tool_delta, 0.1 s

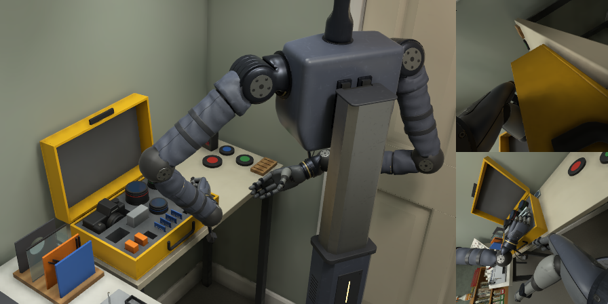R 150 1129 1603, -61 9 -78, -67 46 58, 96, tips 15 -12 123, 21 106 124, 4 106 125, -13 107 122, -28 104 102. L -115 1195 1675, -80 19 57, -58 -1 -81, 45, tips 14 -5 125, 14 -86 125, 6 -45 63, -10 -43 56, -22 -41 51. Base. Camera 1290, 1 53 85, 100 -3 0

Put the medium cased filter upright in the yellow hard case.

R500500500t500500500i500500500m500500500r500500500 L499500500500500500503t500503500i500497500m500500500r500501500l501500501 B500500500
